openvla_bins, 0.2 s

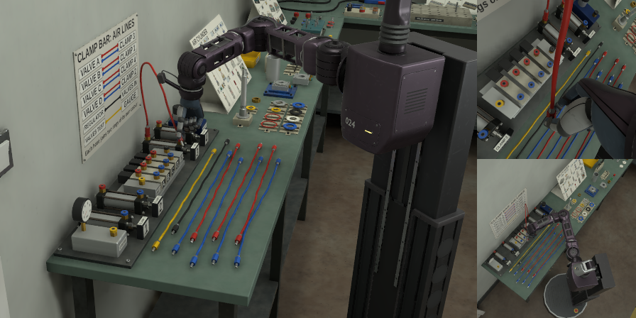R -158 -62 1767, -22 97 -11, 13 14 98, 1, tips 15 29 104, 13 49 105, 5 36 54, -8 34 49, -17 32 45. Base. Camera 924, 3 -89 -45

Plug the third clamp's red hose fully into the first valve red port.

118 116 134 144 116 138 0 128 128 128 128 128 128 128 128 128 128 128 128 128 128 128 128 128 128
